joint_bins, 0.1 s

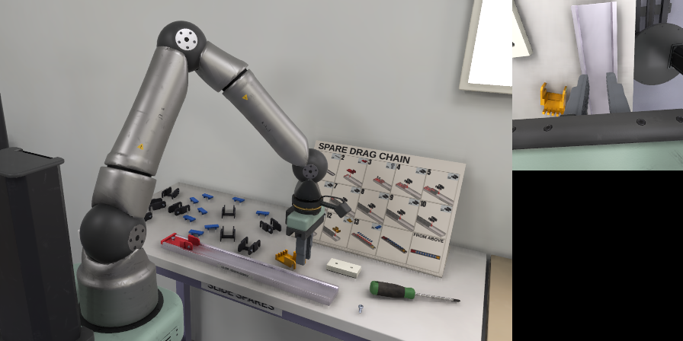R joints -4 28 -49 122 33 43 25, 372 -249 87, 0 1 -100, -100 2 0, 21. Torso joints 530. Base. Camera -469 -567 603, 83 45 -32, 48 -88 2

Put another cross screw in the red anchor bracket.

139 133 130 120 129 132 121 55 128 128 128 128
